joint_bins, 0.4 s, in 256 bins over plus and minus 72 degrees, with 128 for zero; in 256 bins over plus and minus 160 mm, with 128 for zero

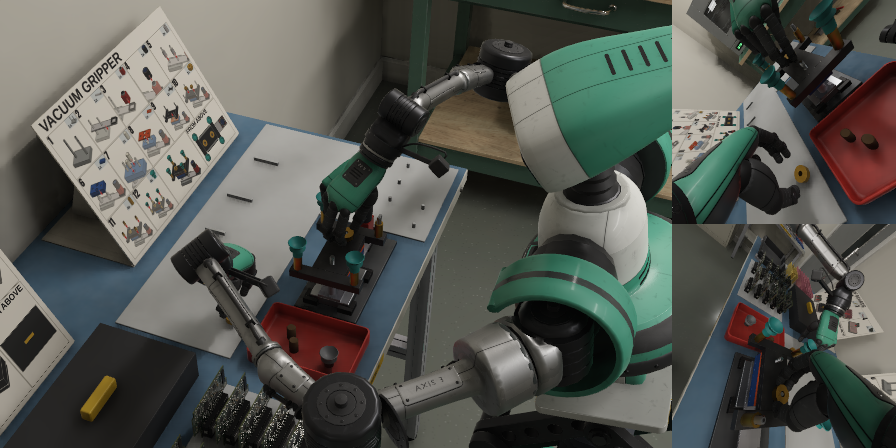R joints 92 46 -70 125 76 -70 11, 435 -17 109, 15 -8 -99, 41 91 -1, 20, tips 14 31 124, 24 66 125, 6 67 125, -10 40 61, -21 39 55. L joints 92 50 -78 87 111 -67 -61, 571 147 54, 16 -1 -99, 0 100 -1, 40, tips 15 -20 125, 24 -74 126, 6 -74 125, -10 -40 66, -21 -39 60. Torso joints 190. Base. Camera 28 1088 1169, 27 -70 -66, -93 -36 0

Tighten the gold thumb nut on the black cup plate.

128 128 128 128 128 128 128 76 127 121 129 129 135 129 128 134 129 128 128 128 128 128 128 128 128 128 128 128 128 128 105 128 128 128 128 128 128 128 128 128 128 128 128 128 128 128 128 128 128 128
